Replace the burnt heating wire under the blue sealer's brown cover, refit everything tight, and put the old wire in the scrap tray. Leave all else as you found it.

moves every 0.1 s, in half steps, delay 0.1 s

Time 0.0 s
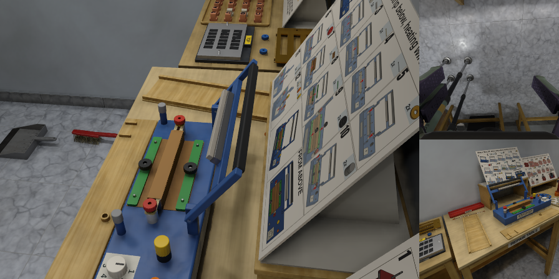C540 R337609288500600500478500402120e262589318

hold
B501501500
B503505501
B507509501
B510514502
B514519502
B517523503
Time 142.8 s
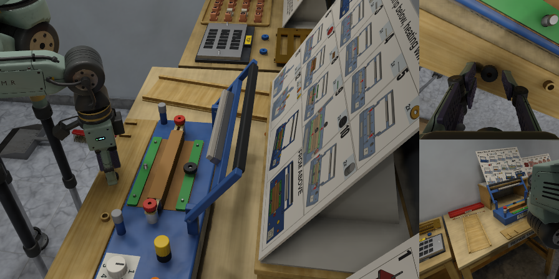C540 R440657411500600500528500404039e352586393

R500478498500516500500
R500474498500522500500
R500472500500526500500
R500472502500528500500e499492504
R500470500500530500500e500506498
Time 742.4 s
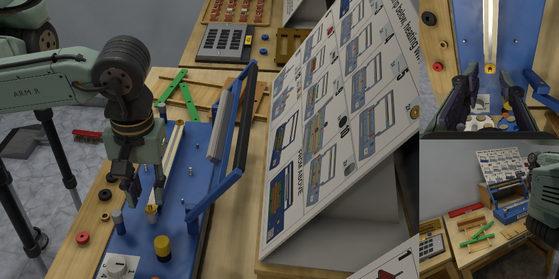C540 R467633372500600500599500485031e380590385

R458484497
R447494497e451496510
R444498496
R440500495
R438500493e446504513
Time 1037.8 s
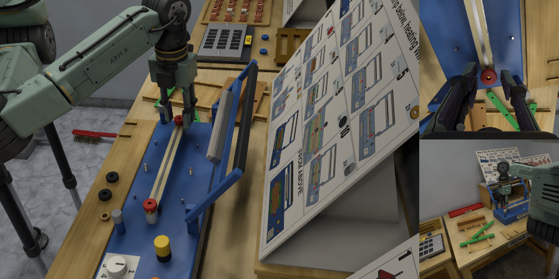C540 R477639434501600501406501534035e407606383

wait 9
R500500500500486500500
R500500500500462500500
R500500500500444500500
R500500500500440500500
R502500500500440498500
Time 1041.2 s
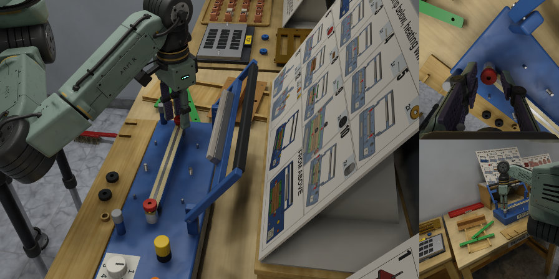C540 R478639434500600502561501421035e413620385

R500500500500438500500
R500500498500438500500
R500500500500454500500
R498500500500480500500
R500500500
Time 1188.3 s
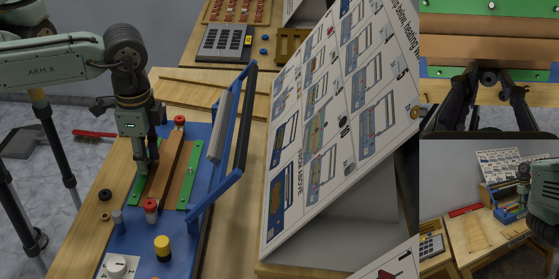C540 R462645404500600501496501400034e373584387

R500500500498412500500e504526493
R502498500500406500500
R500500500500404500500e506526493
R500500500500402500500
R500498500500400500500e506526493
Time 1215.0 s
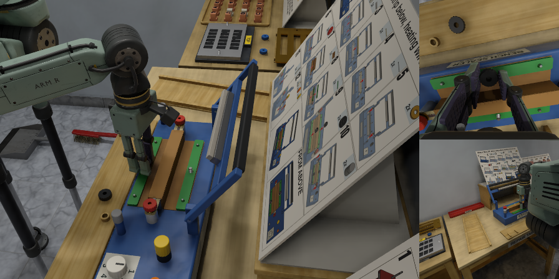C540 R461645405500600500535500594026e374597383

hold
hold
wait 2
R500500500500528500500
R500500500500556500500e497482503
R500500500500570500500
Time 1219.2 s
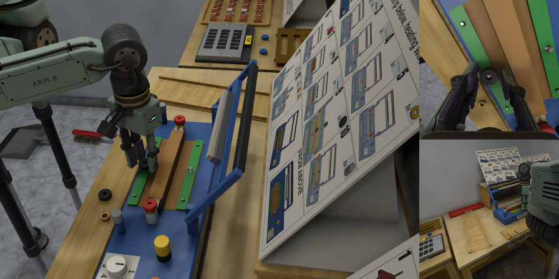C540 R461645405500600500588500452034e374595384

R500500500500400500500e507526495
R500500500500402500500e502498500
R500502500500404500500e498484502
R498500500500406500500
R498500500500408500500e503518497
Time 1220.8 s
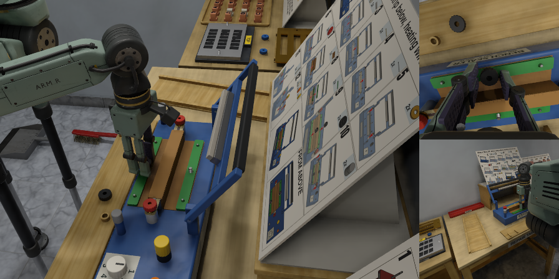C540 R461645405500600499534501594031e375598383

hold
hold
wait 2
R500500500500528500500
R500500500500558500500e497484503
R500500500500572500500
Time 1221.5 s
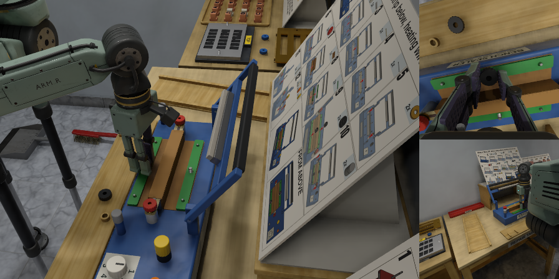C540 R461645405500600500542501591026e375598383

R500500500500576500500e495478505
R500500500500580500500
R500502500500582500500e497476505
R502502500500584500500
R502502498500586500500e496472507
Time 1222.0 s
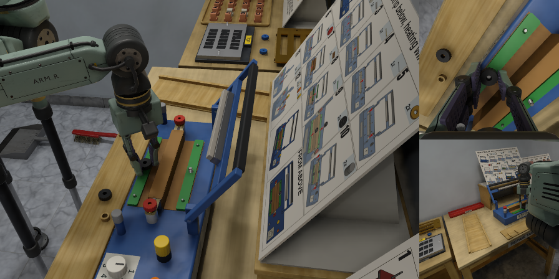C540 R461645405500600500592500539026e374592385

R502502498500590500500
R500500498500594500500e494470509
R500500500500590498500
R500500500498590500500e495466511
R500500498500590500500e499490504
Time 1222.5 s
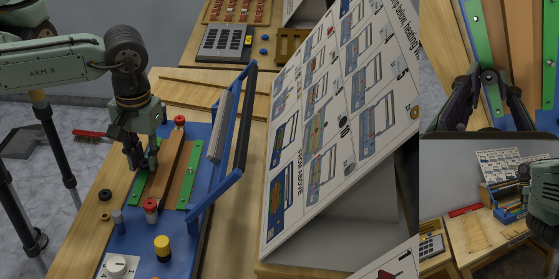C540 R461645405500600501590500456026e373585387

R500500498500590500500
R500500498500588500500
R500500498498586500500e498502500
R500500498498582500500e499514496
R500500498500578500500
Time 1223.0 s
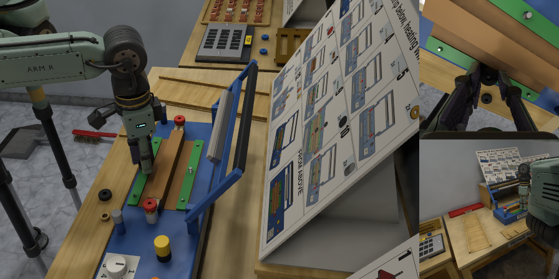C540 R461645404500600500528500404026e372582388

R500500498500572500500
R500500498500564500500e499508496
R500500498500538500500
hold
R500500498498502500500
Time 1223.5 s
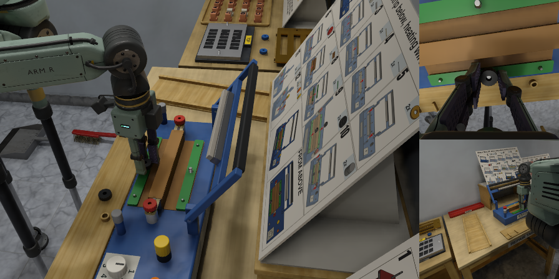C540 R461645404500600501470501405026e372584387

hold
hold
R500500498500500500515
R500500498500500500507
hold
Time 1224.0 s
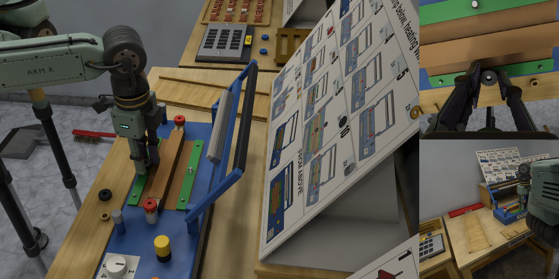C540 R461645404500600501468501405029e372584387

hold
R500500500500494500500
R500500500500468500500
R500500498500440500500
R500500500500422500500
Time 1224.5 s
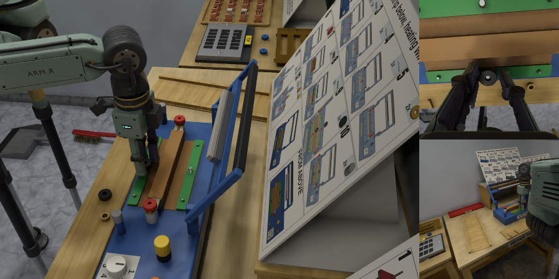C540 R461645404500600501485501401033e372585387

R500500502498414500500e504528493
R502502502498410500500
R502502502500406500500e508526493
R502500500500402500500
R500500500500400500500e505524495
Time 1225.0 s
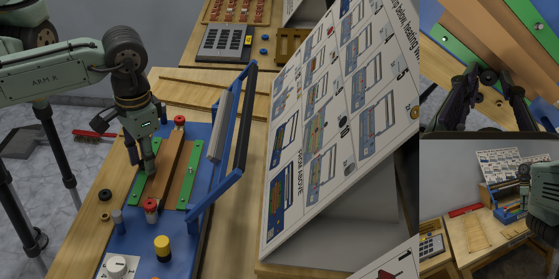C540 R461646404500600500563500422033e373593384

R500500500500398502500
R500500500500400500500e507524495
R500500500500400500500e503514497
R500500500500402500500e498488502
R500500502500402500500e500490502
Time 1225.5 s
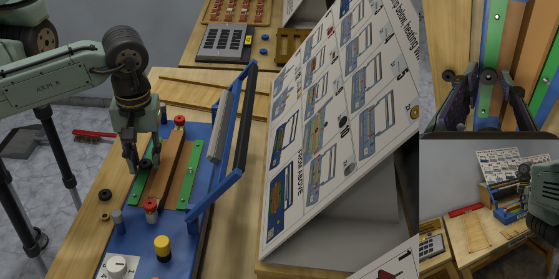C540 R461645404500600500600500507033e375599383

R500500500500404500500
R502500500500406500500e505518497
R500502500500412500500e497486503
R500500502500416500500e495482503
R498498500500426500500
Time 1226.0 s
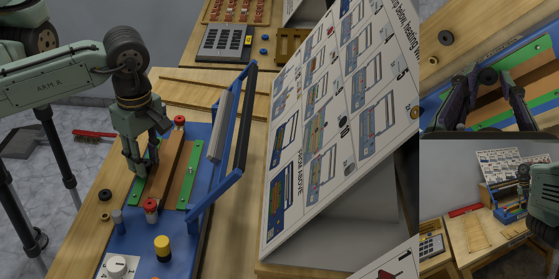C540 R461646404499600500559500581033e375599383

R498500500500456500500
hold
hold
hold
R500500500500500500490
hold
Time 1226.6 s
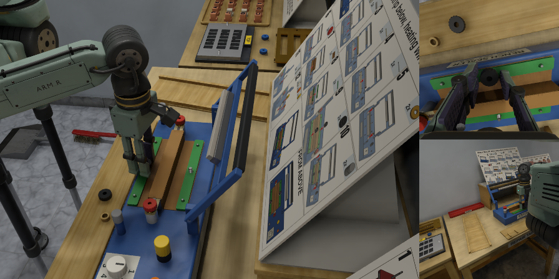C540 R461646405499600500535500594033e375600383

hold
hold
hold
hold
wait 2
R500500498500528500500e498488502
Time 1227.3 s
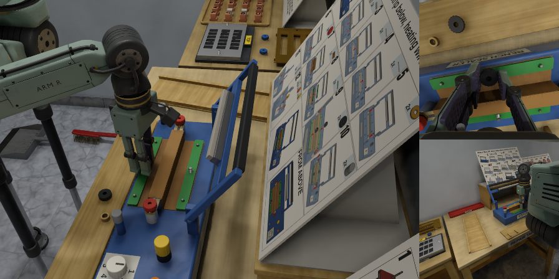C540 R461646405500600500535500594026e375600383

R500502498500558500500
R500500498500570500500e495480503
R502500498500576500500
R502502498498580500500e497476505
R502502498498586500500
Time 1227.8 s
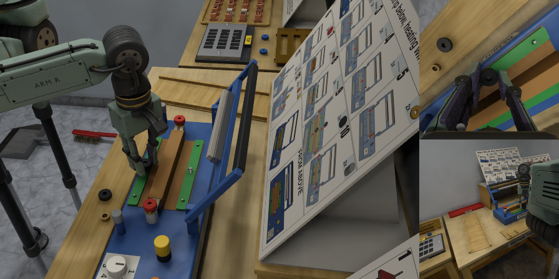C540 R461646405500600500579500561026e374596384

R502500498500588500500e496474507
R502500498500588500500
R502500498500590500500e496470507
R502500498500590500500
R504500499498592500500e498466510
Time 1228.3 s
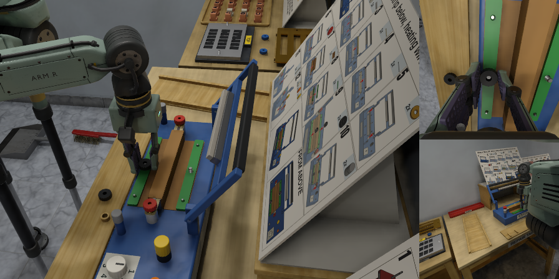C540 R461646405499600501598501482026e373589386

R504500501498594500500
R504500501498590500500
R504500499500590498500e500496500
R502500498500588498500
R502500498500584498500
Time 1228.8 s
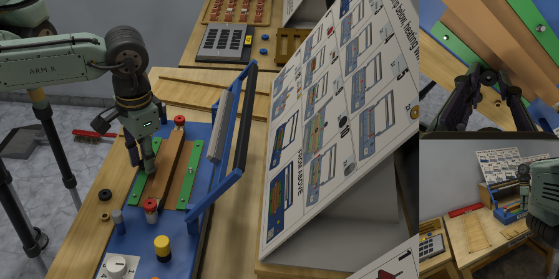C540 R461646404499600501551501414026e373583387

R504500499498562498500
R500500500500500500500
hold
hold
hold
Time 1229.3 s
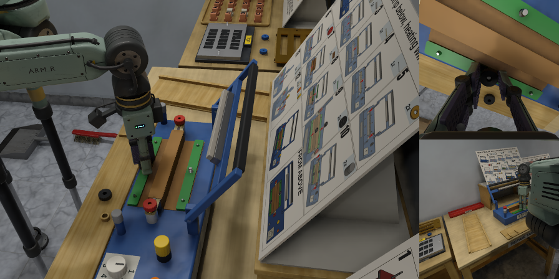C540 R461646405500600501529501404026e373582387

hold
R500500500500500500490
R498500500500500500490
R498500500500500500490
hold
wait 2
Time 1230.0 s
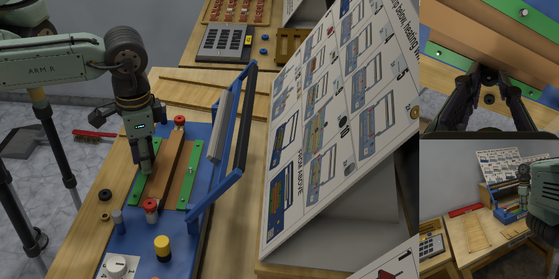C540 R461646405500600501529501404025e373582387

hold
hold
R500500500500504500500
R500500500500508500500
R500500498500510500500e501488504
R500500498500512500500
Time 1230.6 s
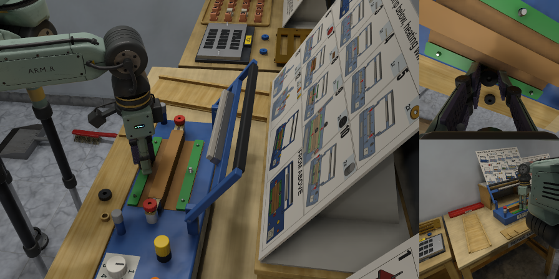C540 R461646405500600500527500404025e373582387

R500500498500514500500
R500500498500514500500
R500500500500514500500e500504498
R500500500500514500500e501514494
R498500500500514500500e501518494
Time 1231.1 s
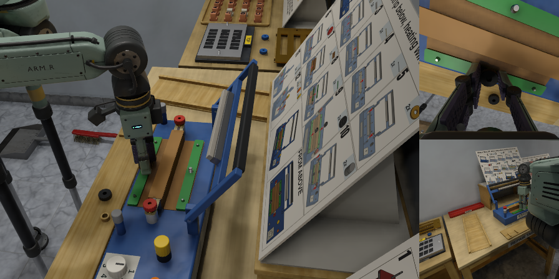C540 R461646405500600501516501401025e373581388

R498500500500516500500e501518494
R498502500500516500500
R500502500500516502500
R498502500500516502500
R498500500500514500500
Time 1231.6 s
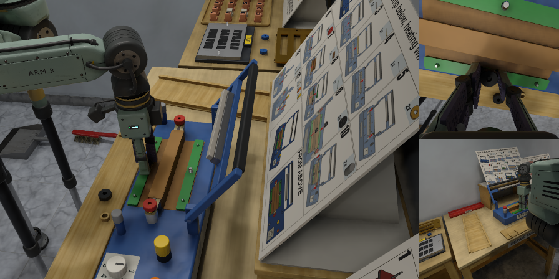C540 R461646405500600500504500400025e373584387

R498500500500512500500
R498500500500510500500
hold
R498500500500506500500
R498500500500508500500
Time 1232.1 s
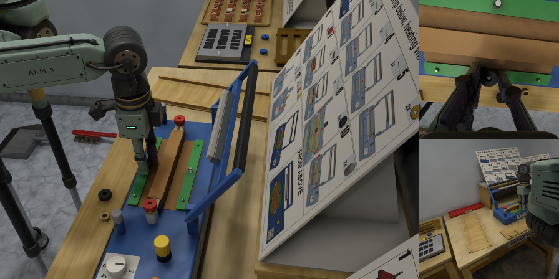C540 R461646404500600500496500400025e372584387

R498500500500508500500
R500500500500510502500
R500502500500514502500
R500502500500514500500
R500502498500514500500
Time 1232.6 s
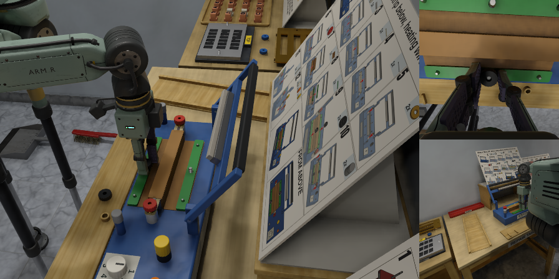C540 R461646404500600500488500401025e373583387

R500502498500516500500e499490504
R500502500500516500500
R500502500500514500500
R502502500500512500500
R500502500500512500500
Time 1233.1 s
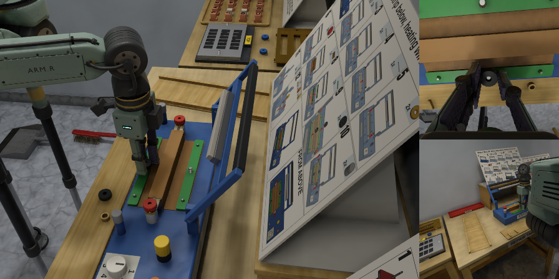C540 R461646404500600500477500403025e373581388

R500502500500512500500
hold
R500502498500504500500
hold
hold
R502502500500502500514
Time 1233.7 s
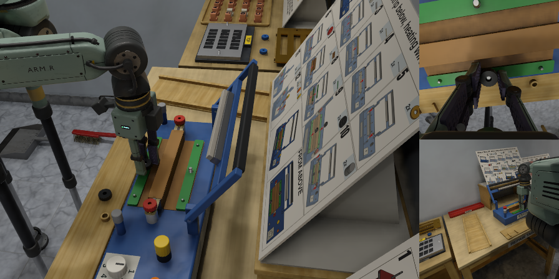C540 R461646404500600500470500404025e373581388

R502502500500502500508
R500500500
hold
R500500500500484500500
R500500500500456500500e499514496
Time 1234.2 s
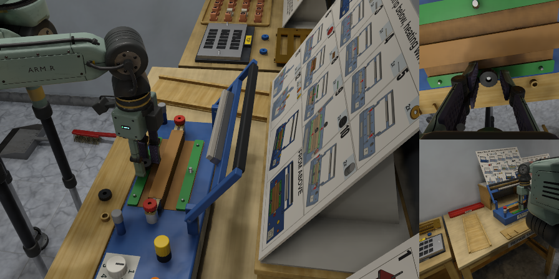C540 R461646404500600500470500405033e373581388

R500500500500432500500
R500500500500420500500e502526492
R500500498500416500500
R500498500502412500500e504526493
R500498500500412500500
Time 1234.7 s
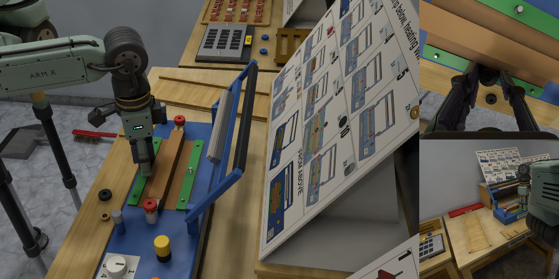C540 R461646404499600500531500405033e373587386

R500500500500412500500e504524493
R500500502500416500500
R500500502500424500500
R500500500500446500500e503512497
R500500500500476500500
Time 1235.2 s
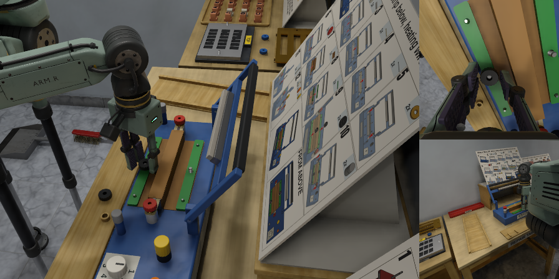C540 R461646404499600500590501456033e374594384

R500500500500494500500
hold
hold
R500500500500500500467
hold
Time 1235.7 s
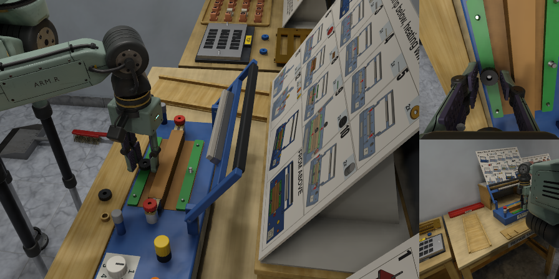C540 R461646404499600500594501466033e374594384

hold
hold
hold
hold
hold
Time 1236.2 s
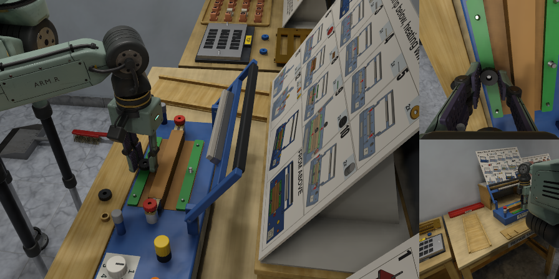C540 R461646404499600500594501467026e374594384

hold
hold
hold
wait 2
R500500500500504500500
R500498500500510500500
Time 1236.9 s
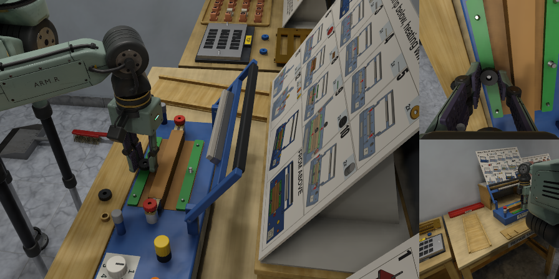C540 R461646404499600500594501466025e374594384

R502498500500512500500
R502498500500512500500
R502498500500514500500
R502498500500514500500
R500498500500514500500
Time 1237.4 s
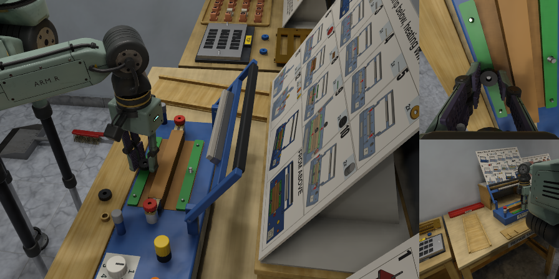C540 R461646405500600500590500457025e374594384

R500498500500516500500
R500498500500514500500
R500498500500510500500
hold
R500498500500506500500
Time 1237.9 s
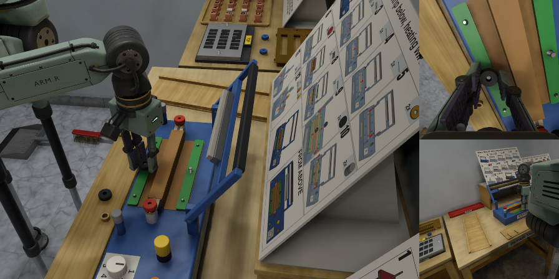C540 R461646405499600500586500449025e374594384

R500498502500508500500
R500498502500508500500
R500498502500510500500
R500498502500514500500e499488504
R500498502500516500500
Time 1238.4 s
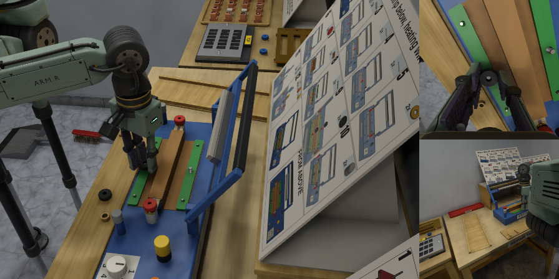C540 R461646405499600500583500444025e374593384

R500498502502516500500
R500498502502516500500
R500498502500516500500
R500498502500516500500
R500498502500514500500
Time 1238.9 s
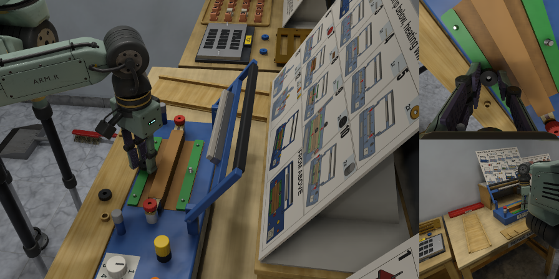C540 R461646404499600500575500434025e374592385

R500498502500514500500
R502498502500512500500
hold
hold
R502498502502506500500
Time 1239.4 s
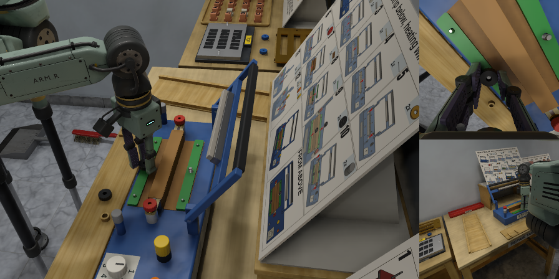C540 R461646404499600500570500428025e374591385

R502498502502508500500
R502498502500510500500
R502498502500510498500
R502498500500510498500
R502498500500510500500
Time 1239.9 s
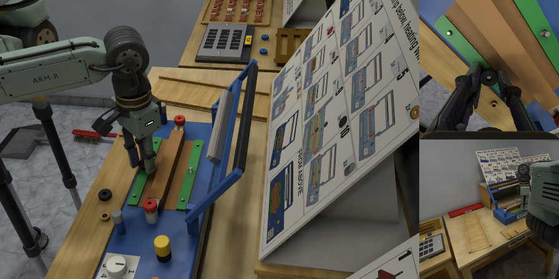C540 R461646404499600500565500424025e374591385

R502498500500512500500e502490502
R502498500502512500500
R502498500502510498500
R504500501500510498500
R504500499500510500500
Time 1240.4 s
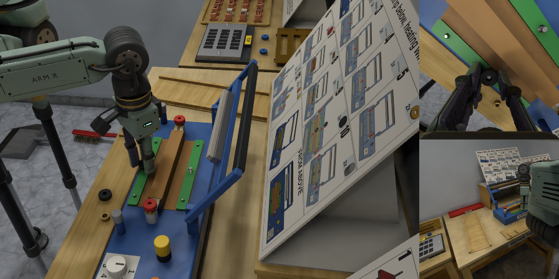C540 R461646404499600500559501420025e373590385

R504500499500510500500
hold
hold
R500500500500500500500
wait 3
R500500500500500500514
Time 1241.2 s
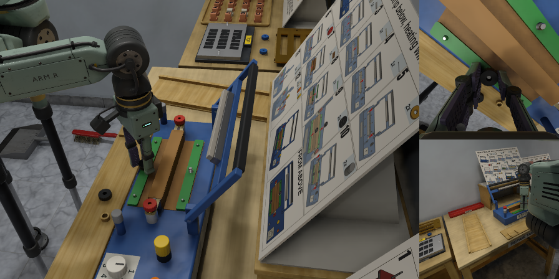C540 R461646404499600500556501417025e374590385

R500500500500500500509
hold
hold
hold
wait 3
R502488498500502500500
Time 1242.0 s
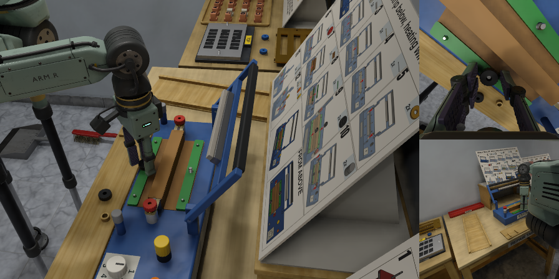C540 R461646404499600500556501417034e374590385

R502476498500504498500
R500468498
R495466497500502500505
R481474494500510500500
R467486491500520500500e462486512
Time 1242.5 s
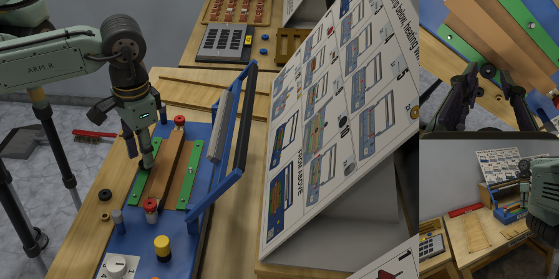C540 R461640404500600500554501416035e373587386

R459494489500526500500
R458500487500528500500
R456502484500528500500
R452504483500530500500
R454506484500530500500e451496520
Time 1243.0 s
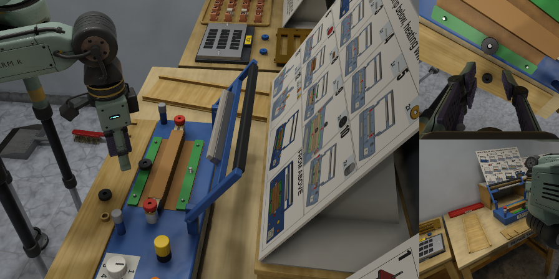C540 R450638401500600500533500406039e361586389

R456510486500530500500
R466520488500528500500
R475532491500526500500
R487538495500522500500
R494540501500516500500e496506501
